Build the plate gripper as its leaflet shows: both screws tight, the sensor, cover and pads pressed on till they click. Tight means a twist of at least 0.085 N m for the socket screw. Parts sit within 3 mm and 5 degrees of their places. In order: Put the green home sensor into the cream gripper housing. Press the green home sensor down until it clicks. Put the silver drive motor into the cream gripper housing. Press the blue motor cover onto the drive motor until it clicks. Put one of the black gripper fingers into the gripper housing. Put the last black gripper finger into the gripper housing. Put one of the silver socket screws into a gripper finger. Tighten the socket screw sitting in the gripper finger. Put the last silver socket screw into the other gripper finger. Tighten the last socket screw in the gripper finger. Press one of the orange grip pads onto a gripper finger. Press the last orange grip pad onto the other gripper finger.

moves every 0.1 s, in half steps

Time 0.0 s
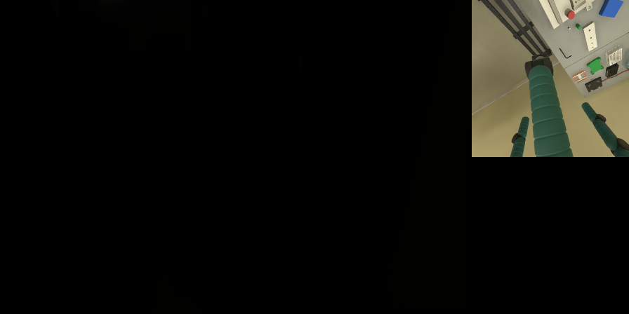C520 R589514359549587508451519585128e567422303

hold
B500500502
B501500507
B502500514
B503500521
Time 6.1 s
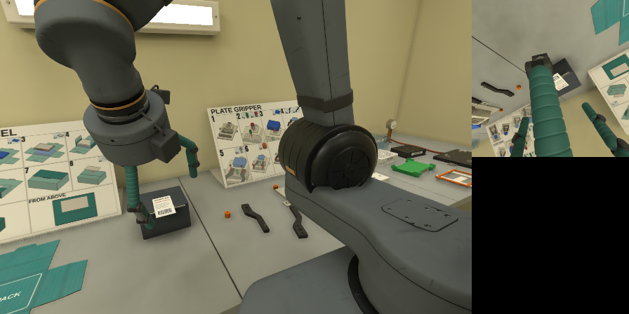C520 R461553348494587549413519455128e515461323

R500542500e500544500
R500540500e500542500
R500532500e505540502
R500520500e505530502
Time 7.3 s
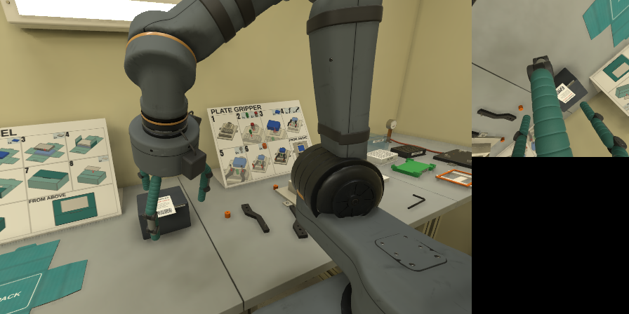C520 R465563350474591532409488460118e532470329

R594492539455532555460
R605496547473546535460
R612498553489558514460
R617500555495568503460
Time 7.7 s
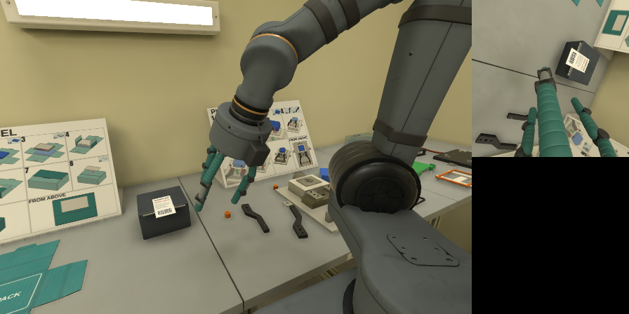C520 R485562359462589527407463492087e565472327

R618500556496572500460
R623500558496578497465
R623500557496582497500
R618500556500584500500
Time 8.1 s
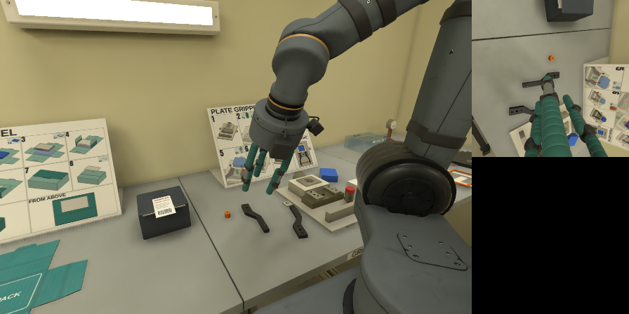C520 R514562372484590541421463550046e575472323

R621500557504586503500
R622500555504586505500
R622500555503586507500e496490487
R619500554503584512500e490492489
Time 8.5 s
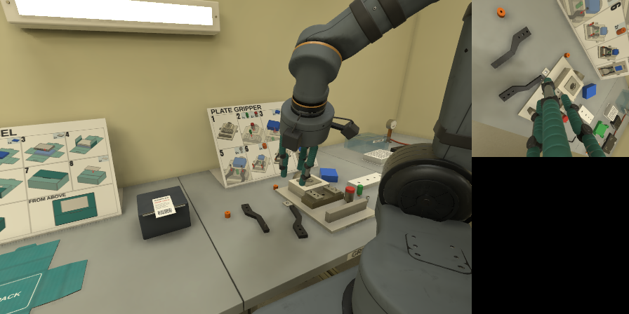C520 R539562384506589545467460586043e577471319

R623500552504582513500e493496495
R618500552507578514500e502500504
R620500551508576516500e504504513
R621500548502572519500e507508523
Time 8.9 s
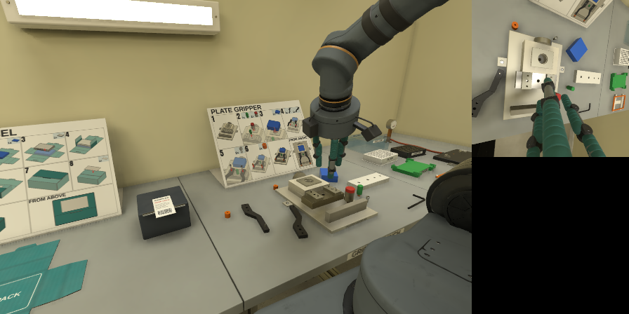C520 R565562395520590539524457587043e576471319

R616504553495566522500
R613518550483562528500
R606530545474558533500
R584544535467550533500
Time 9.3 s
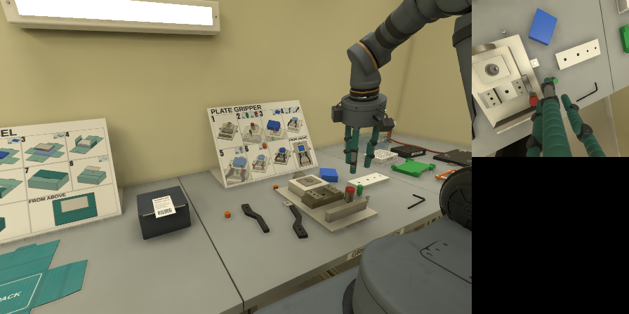C520 R588567405512598515568481571043e580475334

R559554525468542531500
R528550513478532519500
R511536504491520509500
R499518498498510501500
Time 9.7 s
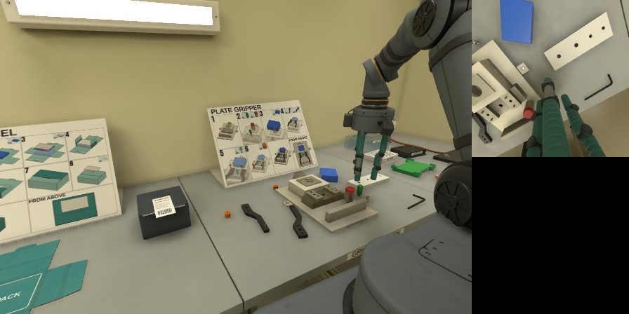C520 R594576407499600499582501557043e587483352

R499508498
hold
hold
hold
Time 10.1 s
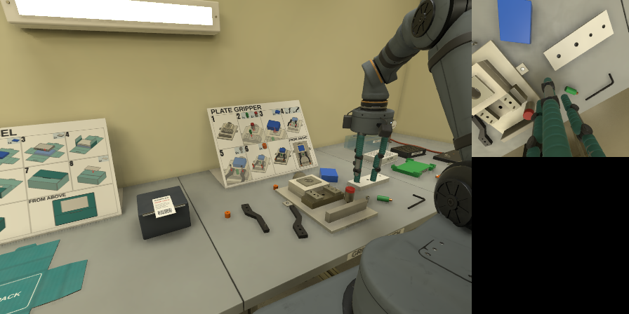C520 R593577407500600500583500556043e587483352

hold
hold
R504494498500520500500
R509488496500542500500
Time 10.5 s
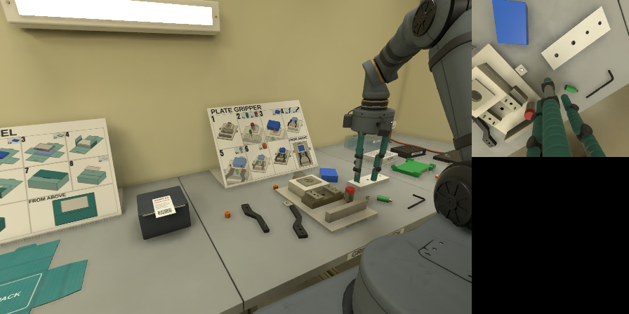C520 R594576407500600500588500548043e587483352

R521490488500562500500
R533498482500574500500
R540512476500584500500
R538522477500586500500
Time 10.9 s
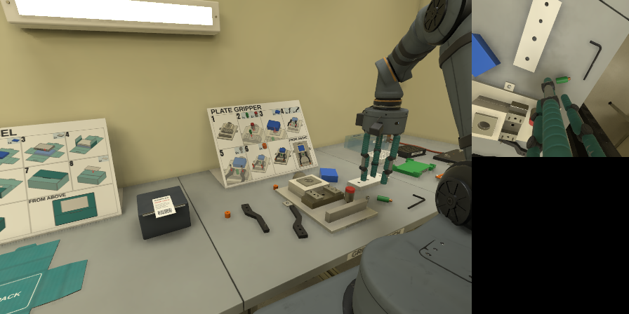C520 R601576403500600500600500493043e590482350

R528528484500580500500
R514530491502568499500e513508498
R505526496502548499500
R501518497500528500500
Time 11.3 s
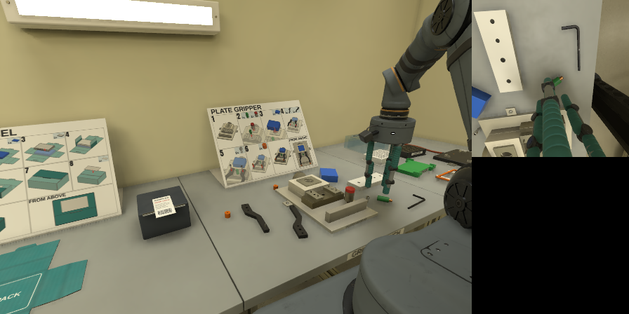C520 R604582401500600500587500452043e592483349

R500512500500514500500
hold
R500502500
hold
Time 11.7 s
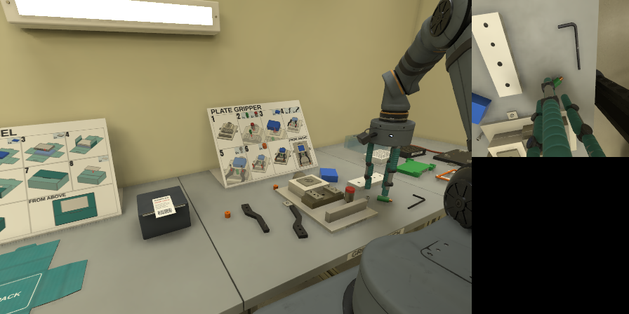C520 R604583401500600500585500448043e592484350

hold
hold
hold
R501504502500508500494
R499510503500514500487
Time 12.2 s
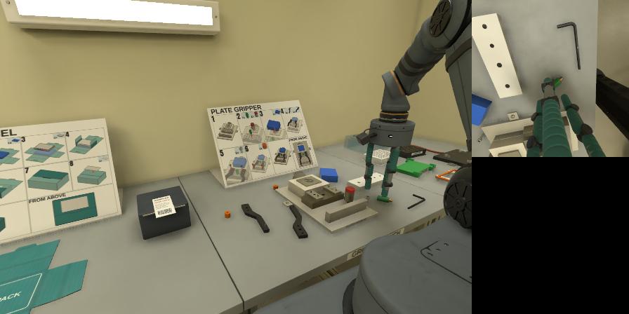C520 R604584402500600500584500445041e593484350

R499518503500512500500
R500524500500504500488
R502526499
R500524500
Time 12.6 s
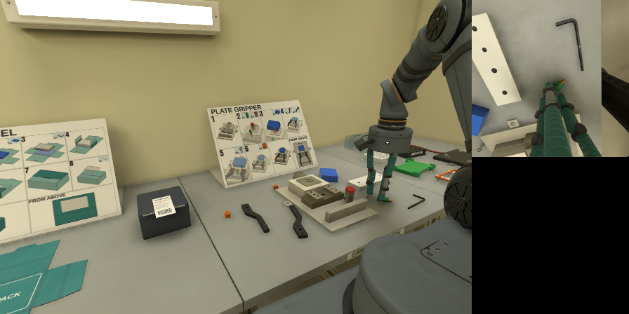C520 R604589402500600500582500442026e593485352

R500516500
R500506500
hold
hold
hold
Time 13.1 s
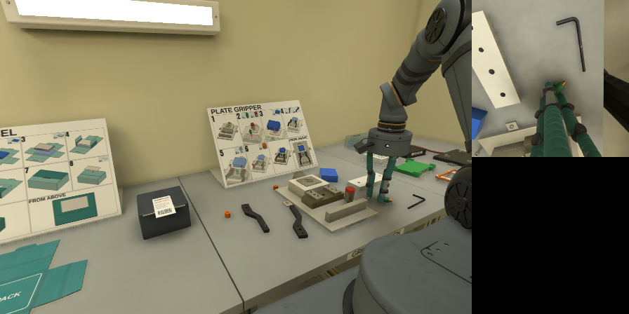C520 R604590402500600500582500442026e593486352

hold
R499500503
hold
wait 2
R500502500
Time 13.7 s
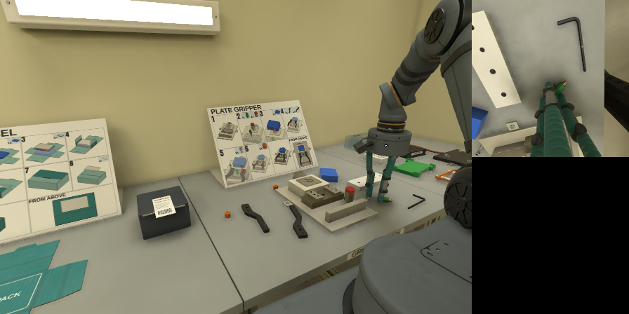C520 R604590402500600500582500442026e593486353

R500504500500500500490
R500504500
R502502499
hold
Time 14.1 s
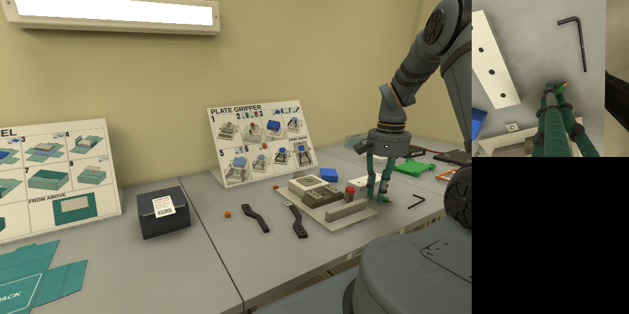C520 R604591402500600500582500442020e593486353

hold
hold
R500500500500500500506
hold
hold
hold
R500502500
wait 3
R497480499499496503500
R491456500498488505500
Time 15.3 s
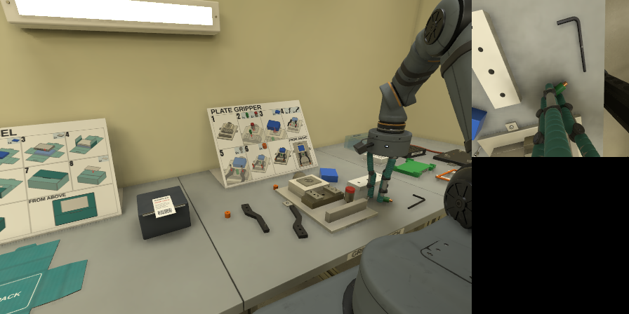C520 R604590402499600500582501443019e593486352

R469430500496478511500
R439418503493468517500
R409428504491460527500
R387448505490454534500
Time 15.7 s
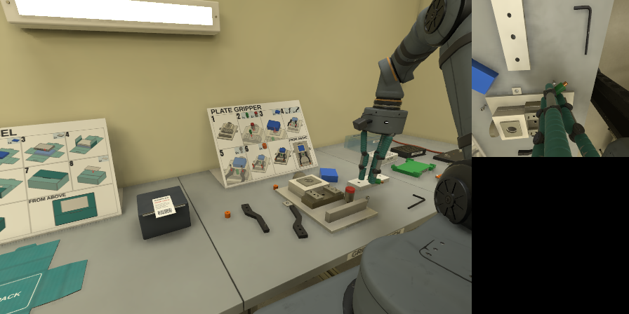C520 R592574402488599495592510463019e590482351

R375464507493450541500
R370476507497448544500
R368486506500448547500
R368492506503452547500e481532544
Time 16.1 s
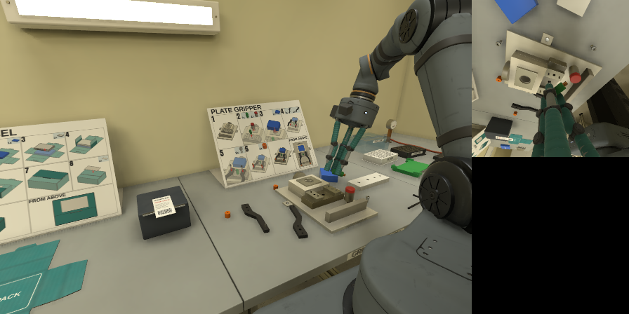C520 R569568403466593485594533493019e585485359

R369500505506456546500e480534541
R376510504508462540500
R400528504509470533500
R428544503509476524500
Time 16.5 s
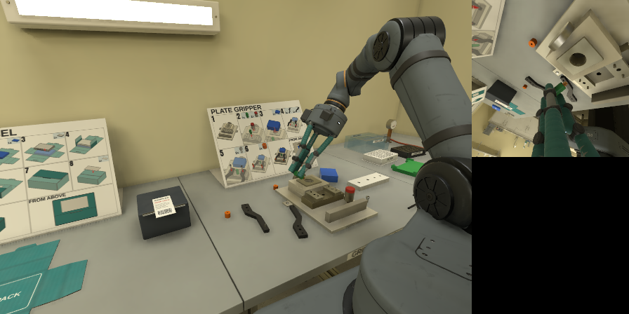C520 R540570404445579474575561525019e580492368

R463544502507488514500
R489536501504496505500
R500522500
R500510500
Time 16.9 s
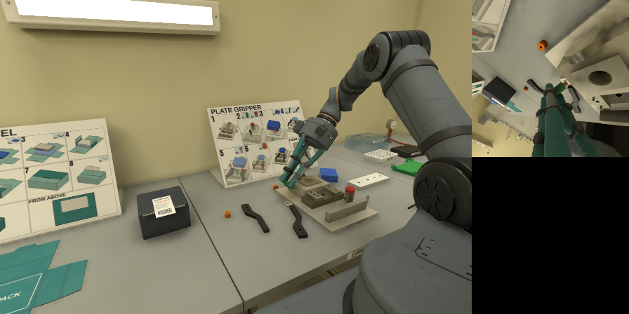C520 R535577405442576473569565532019e579496372

hold
hold
hold
hold
R509504500
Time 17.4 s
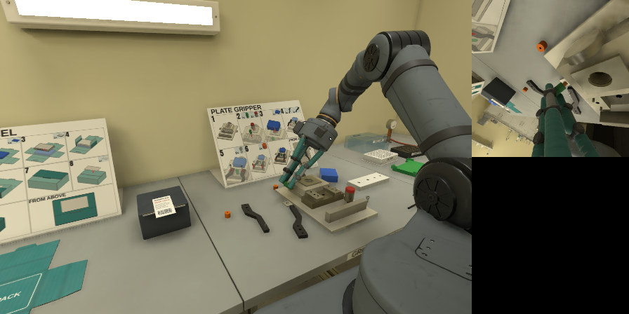C520 R535578405442577473570564532019e578496372

R517508503
R515506504499500503500
R508502503500500500500
R503498501503500492500
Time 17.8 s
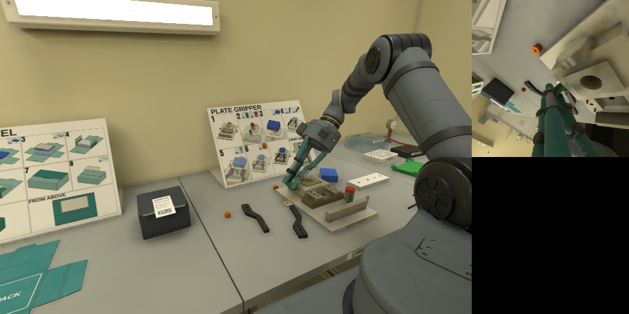C520 R538579405442577473570564532019e580497372

R501496502508500485500
R504494503510500480500
R505492502511500477500
R505494502512500474500
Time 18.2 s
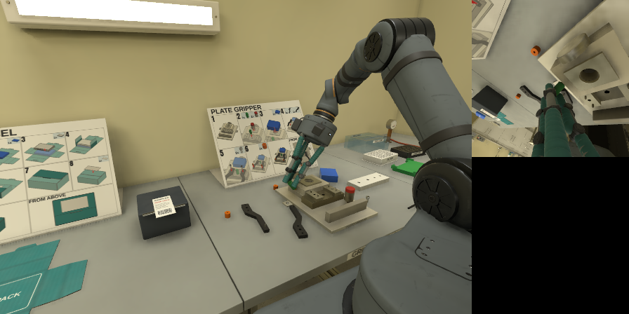C520 R538578405452585478577552536019e576492368

R505494502512500474500
R505494502511500472500
R506494504511500472500
R504496505510500475500
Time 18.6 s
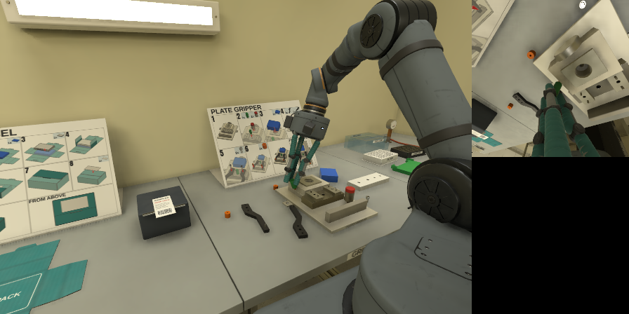C520 R539577406472595487587531539019e570486362

R506496504510500480500
R505498502507498483500
R505498502506498486500
hold
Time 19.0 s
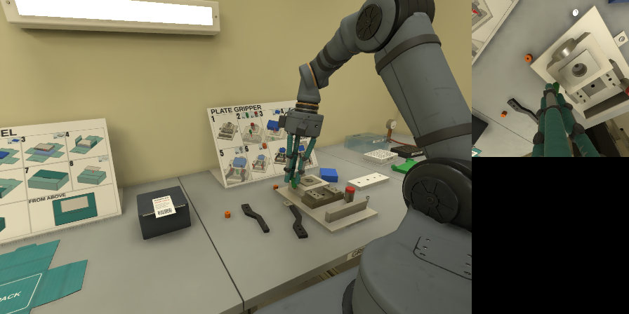C520 R539576406483598492589519541019e566483359

hold
hold
R505500502502500495500
R506500504506500488500
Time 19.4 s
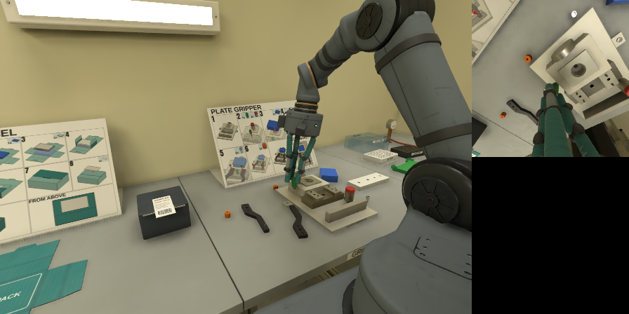C520 R540576406484599493589517541019e566483358

R509500505507500483500
R509500505507500483500
R509500505507500483500
R507500505506500486500
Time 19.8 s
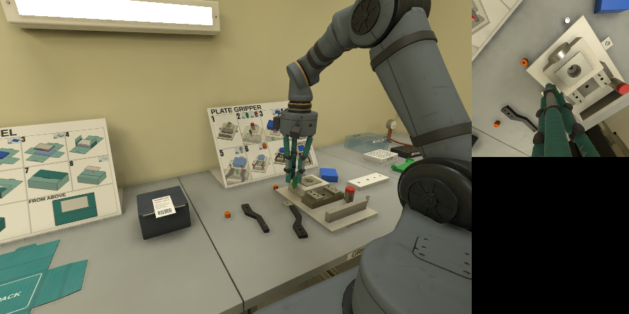C520 R540576406496600498591505542019e562482356

R506500504505500491500
hold
R502500499501500497500
R499500498
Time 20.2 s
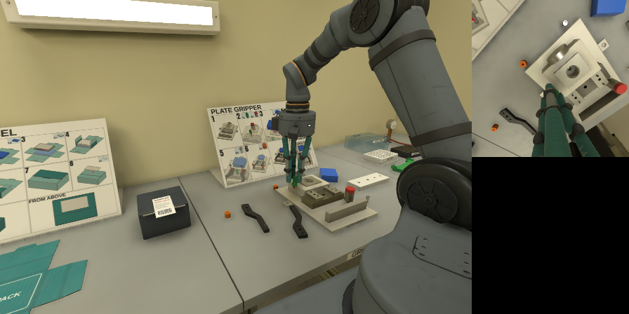C520 R541576407500600500591500542019e561481356

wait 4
R499500498
hold
hold
hold
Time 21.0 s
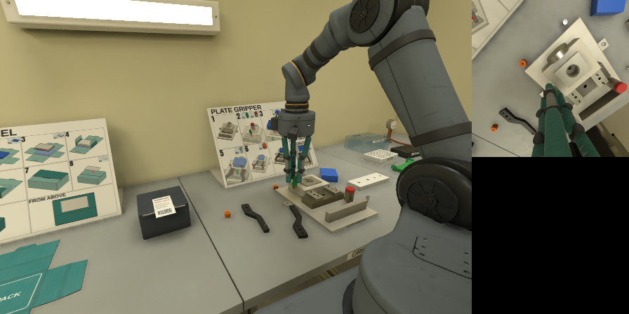C520 R541576406500600500591500542019e561481355

R500476500503502501500
R509454496506506504500
R545452483516518506500
R581470470521530507500
